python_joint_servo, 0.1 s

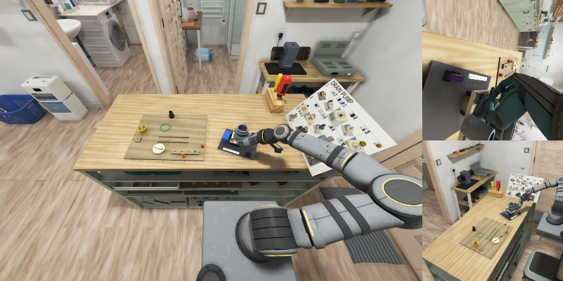R joints -91 -60 -100 124 -24 31 -128, 460 -10 84, 69 7 -72, -27 95 -17, 0, tips 15 29 90, 16 46 92, 6 37 58. Torso joints 592. Base. Head 0 53. Camera 13 158 676, 60 0 -80, 0 -100 0
arm.servo_j([-1.590, -1.047, -1.738, 2.167, -0.413, 0.544, -2.235])
arm.gripper.move(0.000)
arm.move_thumb(0.015, 0.029, 0.090)
arm.move_index(0.016, 0.046, 0.092)
arm.move_middle(0.006, 0.037, 0.058)
torso.move(0.592)
base.move(0.000, 0.000, 0.000)
head.move(-0.001, 0.924)

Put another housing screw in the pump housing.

arm.servo_j([-1.578, -1.072, -1.738, 2.179, -0.432, 0.525, -2.271])
arm.move_thumb(0.015, 0.031, 0.089)
arm.move_index(0.016, 0.043, 0.090)
head.move(0.001, 0.924)
